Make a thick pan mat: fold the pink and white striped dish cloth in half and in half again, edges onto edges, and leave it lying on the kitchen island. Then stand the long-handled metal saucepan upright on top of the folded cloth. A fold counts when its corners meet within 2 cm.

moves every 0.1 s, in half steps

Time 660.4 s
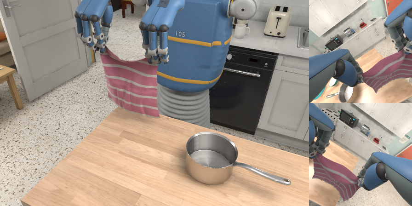C534 R448598499501600501456501410000t525567697i537586702m506582699r478581694e513480609 L501598474501600500544500590000t526433698i536413702m508419699r478419694e572476580

hold
hold
hold
L502496504
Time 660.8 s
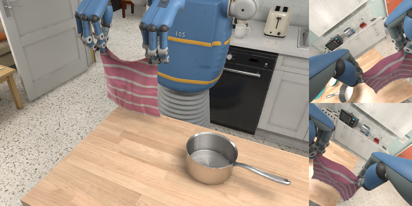C534 R448598499501600501456501410000t525567697i537586702m506582699r478581694e513480609 L501598474501600500544500590000t526433698i536413702m508419699r478419694e573476579

hold
hold
hold
hold
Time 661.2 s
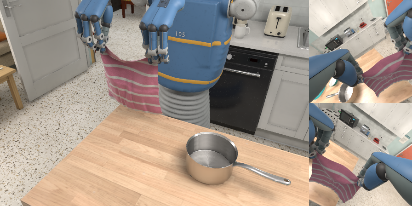C534 R448598499501600501456501410000t525567697i537586702m506582699r478581694e513480609 L501598474501600500544500590000t526433698i536413702m508419699r478419694e573476579

hold
hold
hold
hold
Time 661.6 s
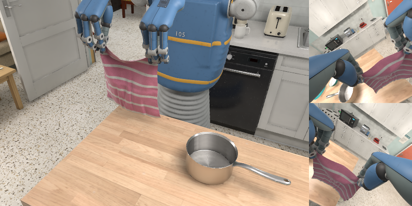C534 R448598499501600501456501410000t525567697i537586702m506582699r478581694e513480609 L501598474501600500544500590000t526433698i536413702m508419699r478419694e573476579

hold
hold
hold
hold
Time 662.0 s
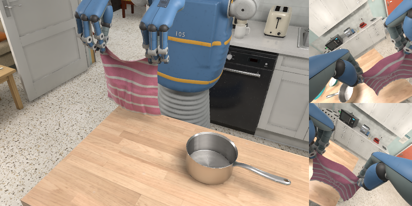C534 R448598499501600501456501410000t525567697i537586702m506582699r478581694e513480609 L501598474501600500544500590000t526433698i536413702m508419699r478419694e573476579

hold
hold
hold
hold
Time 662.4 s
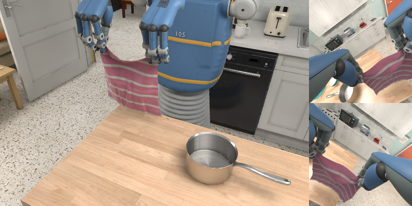C534 R448598499501600501456501410000t525567697i537586702m506582699r478581694e513480609 L501598474501600500544500590000t526433698i536413702m508419699r478419694e573476579

hold
hold
hold
hold
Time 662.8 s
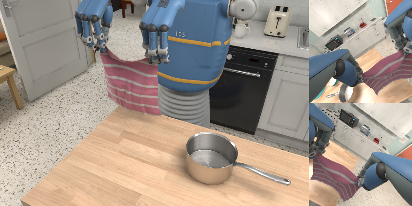C534 R448598499501600501456501410000t525567697i537586702m506582699r478581694e513480609 L501598474501600500544500590000t526433698i536413702m508419699r478419694e573476579

hold
hold
hold
hold
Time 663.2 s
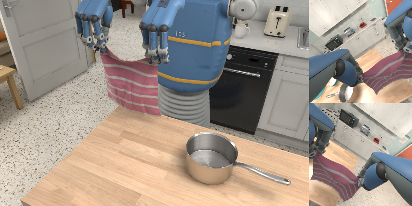C534 R448598499501600501456501410000t525567697i537586702m506582699r478581694e513480609 L501598474501600500544500590000t526433698i536413702m508419699r478419694e573476579

hold
hold
hold
hold
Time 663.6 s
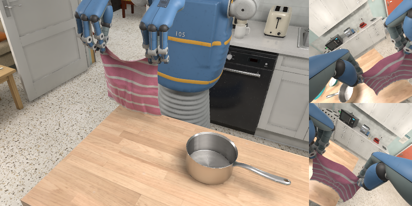C534 R448598499501600501456501410000t525567697i537586702m506582699r478581694e513480609 L501598474501600500544500590000t526433698i536413702m508419699r478419694e573476579

hold
hold
hold
hold
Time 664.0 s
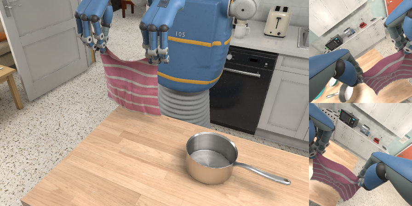C534 R448598499501600501456501410000t525567697i537586702m506582699r478581694e513480609 L501598474501600500544500590000t526433698i536413702m508419699r478419694e573476579

hold
hold
hold
hold
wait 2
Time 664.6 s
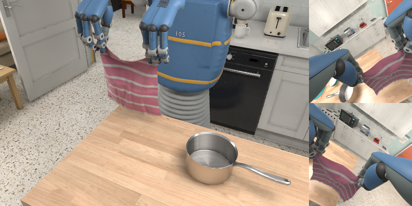C534 R448598499501600501456501410000t525567697i537586702m506582699r478581694e513480609 L501598474501600500544500590000t526433698i536413702m508419699r478419694e573476579

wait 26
R499508510498500502500 L503510506
R496522519 L505524508500498502500
R491542525 L505544512
R486556524 L503556510
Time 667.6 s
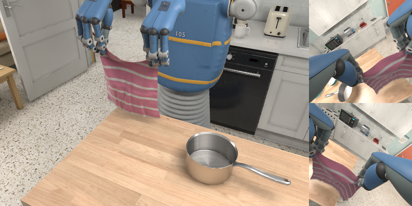C534 R448601501500600500456500410000t525567697i537586702m506582699r478581694e511479610 L501601474500600500544500590000t526433698i536413702m508419699r478419694e572477579

R485566512 L498566502
R486570497500502500500 L493570493
R486570479 L488568477
R483564468 L485566467
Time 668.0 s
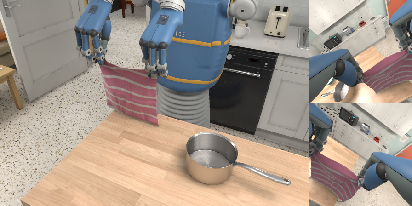C534 R445612501500600500456500410000t525567697i537586702m506582699r478581694e502479605 L500612474500600500544500590000t526433698i536413702m508419699r478419694e567479574

R482558458 L483560457
R479554454 L481556454
R477552452 L479552452
R477552452 L477552452
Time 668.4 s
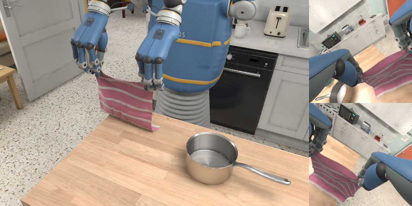C534 R441623493500600501455501410000t525567697i537586702m506582699r478581694e494483596 L496623465500600501544499590000t526433698i536413702m508419699r478419694e561485564

R477552452494500503500 L477552452494500503500
R477552452492500505500 L477552452492500503500
R477552452488500505500 L479552452490500505500
R477552452488500505500e379536458 L477552452488498505500
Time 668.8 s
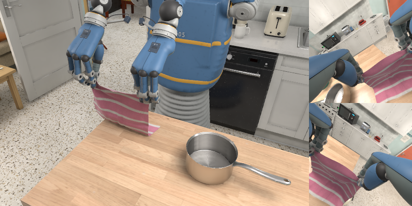C534 R437632485498600498456498410000t525567697i537586702m506582699r478581694e482487588 L492632457499600499544502590000t526433698i536413702m508419699r478419694e555491556

R475550452486500505500e373542461 L479552452487498507500
R477550452486500505500 L477552452485498508500
R477550452486500505500 L479552452485500508500
R479550452486500505500 L481550454486500505500
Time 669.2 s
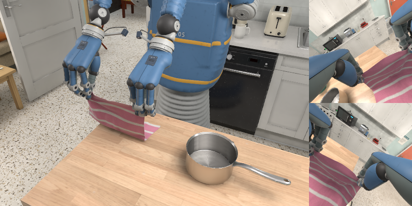C534 R433641477495600492456491411000t525567698i537586702m506582699r478581694e466493583 L488641449496600492544509590000t526433698i536413702m508419699r478419694e548498550

R482542460488500505500 L484542461488500505500
R487532469490500503500 L489532469490500503500e472546463
R492516481 L494518483492500503500
hold
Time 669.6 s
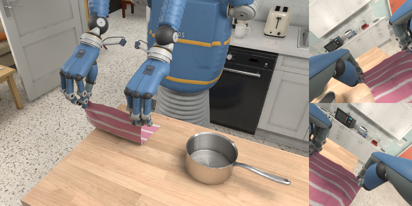C534 R430647471493599488456487411000t525567698i537586702m506582699r478581694e454499580 L486647444494599488544513589000t526433698i536413702m508419699r478419694e544504545

R502498498496500500500
R504496502
hold
hold
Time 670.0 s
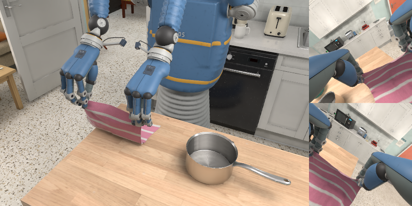C534 R430646471493599487456485412000t525567698i537586702m506582699r478581694e452500580 L486647444494599487544514589000t526433698i536413702m508419699r478419694e543504545

hold
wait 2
R506496499
hold
hold
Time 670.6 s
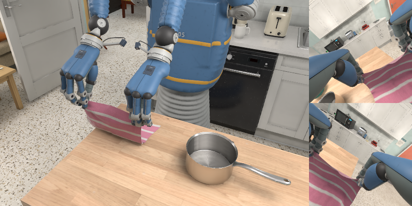C534 R430646471493599487456485412000t525567698i537586702m506582699r478581694e451500580 L486647444494599487544514589000t526433698i536413702m508419699r478419694e543504545

hold
hold
hold
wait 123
R509480513502500500500 L509480513502500500500
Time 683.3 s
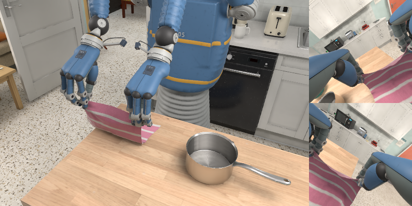C534 R430647471493599487456485412000t525566698i537586702m506582699r478581694e452500580 L486647444494599487544514589000t526433698i536413702m508419699r478419694e543504545

R519462528506500497500e551476507 L519460526504500500500
R531436545508498497500e589452521 L531434543508500497500
R538418560512498495500e622442530 L542418558510500495500
R543408566512500495500 L545408564512500495500
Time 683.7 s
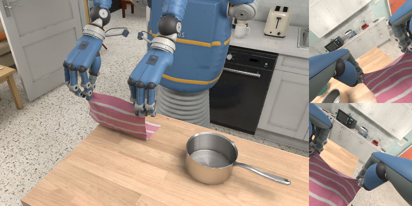C534 R435638478496599491457490410000t525566698i537586702m506582699r478581694e460493585 L490638450495599490544511589000t526433698i536413702m508419699r478419694e548498550

R543404568514500495500 L547406565514500495500
R545406564514500495500 L549406561514500495500
R550406559512500497500 L552404559514500495500
R556406556510500497500e683486535 L558404556
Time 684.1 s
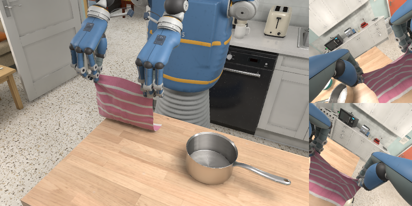C534 R442623488499600496457496410000t525566698i537586702m506582699r478581694e483484594 L497623460498600496544505590000t526433698i536413702m508419699r478419694e558487560

R562404554508500499500e675494538 L564404554510500497500
R566408551508502499500e657500542 L571408549
R569416545e625502545 L573416543508500497500
R564436532e584502537 L569436529
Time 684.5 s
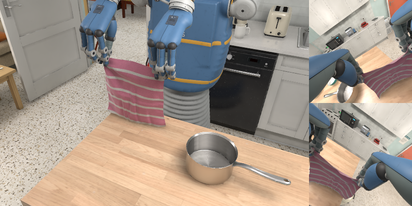C534 R452609495499600498456498410000t525567698i537586702m506582699r478581694e507481603 L508609468498600498543502590000t526433698i536413702m508419699r478419694e571478571

R554458518e549502525 L558458516
R535478508 L539478506
R518490502 L520490502
hold
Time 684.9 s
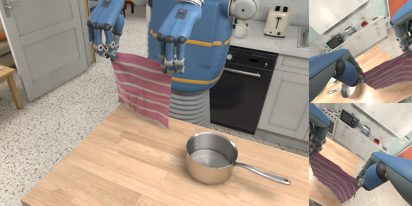C534 R458606497499600500456499410000t525567698i537586702m506582699r478581694e515481608 L514606469499600500544500590000t526433698i536413702m508419699r478419694e578475573

R500496504502498498500
hold
hold
hold
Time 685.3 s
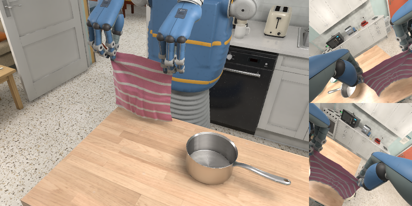C534 R458606497500600500456500410000t525567698i537586702m506582699r478581694e514480609 L515606469499600500544500590000t526433698i536413702m508419699r478419694e578475573

R500498502
hold
R498500502 L500498500
hold
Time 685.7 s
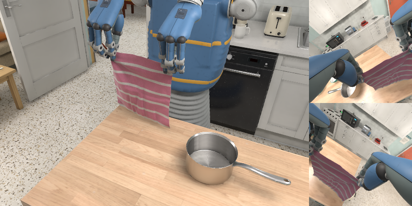C534 R458606497500600500456500410000t525567698i537586702m506582699r478581694e514480608 L515606469499600500544500590000t526433698i536413702m508419699r478419694e578475573

hold
hold
hold
hold
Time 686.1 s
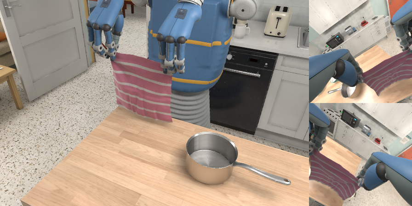C534 R458606497500600500456500410000t525567698i537586702m506582699r478581694e514480608 L515606469499600500544500590000t526433698i536413702m508419699r478419694e578475573

hold
hold
R498510500 L498510502
R496526498500502500500 L494524501498502498500
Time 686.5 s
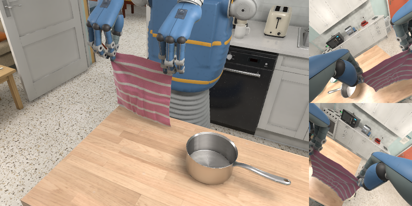C534 R458606497500600500456500410000t525567698i537586702m506582699r478581694e513480608 L514606469499600500544500590000t526433698i536413702m508419699r478419694e578475573

R493546489 L491546491
R488562479 L486560479
R482566466 L480566466
R477566456 L477566456
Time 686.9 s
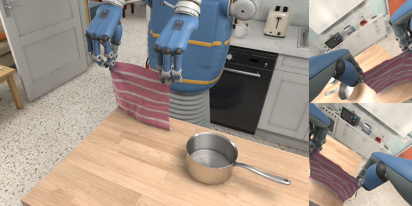C534 R456615494500600501456501410000t525567698i537586702m506582699r478581694e509482601 L513614466500600500544500590000t526433698i536413702m508419699r478419694e573478566

R475562450 L475562450
R473558449 L475560450
R473558449496500502500 L474556448
R473556449494500503500 L474558448496500502500
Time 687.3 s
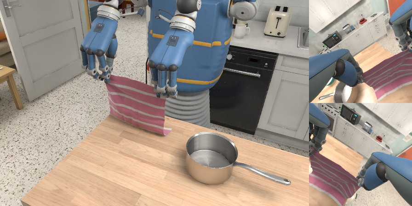C534 R452625485500600501456501410000t525567698i537586702m506582699r478581694e502487590 L508625458501600501545499590000t526433698i536413702m508419699r478419694e567484555

R474558448490500505500 L474558448492500505500
R474558448488500505500 L474558448488500505500
R474558448486500505500 L474558448487500507500
R475558450485500508500e370538451 L473556449485500508500
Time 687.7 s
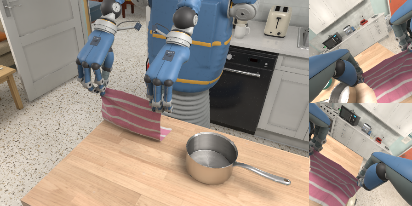C534 R447636475498600497456496410000t525567698i537586702m506582699r478581694e491492582 L504636448498600496545504589000t526433698i536413702m508419699r478419694e562490545

R473556449485500508500e351544455 L475558450485500508500
R475556452485500506500e351550457 L475556450485500506500
R476548460488500505500e375552461 L480548458486498505500
R483536468490500503500e404548468 L483536468488498505500
